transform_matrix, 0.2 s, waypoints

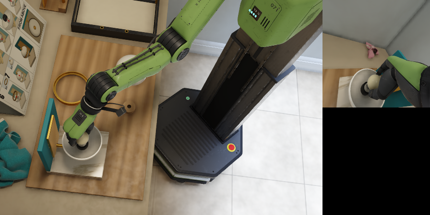R 665 -112 183, 0 0 -100, 99 11 0, 25, tips 15 18 125, 15 70 125, 7 45 69, -10 42 62. Base. Camera 864 253 1357, -37 -23 -90, -76 63 15
matrix: -0.110 0.994 0.001 0.665 0.994 0.110 0.003 -0.112 0.003 0.001 -1.000 0.183; gripper: 0.025; thumb: 0.015 0.018 0.125; index: 0.015 0.070 0.125; middle: 0.007 0.045 0.069; ring: -0.010 0.042 0.062
base: 0.000 0.000 0.000

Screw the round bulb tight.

matrix: -0.107 0.994 0.000 0.665 0.994 0.107 0.000 -0.112 0.000 0.000 -1.000 0.185; gripper: 0.032; thumb: 0.013 0.013 0.125; index: 0.016 0.075 0.125; ring: -0.010 0.042 0.061
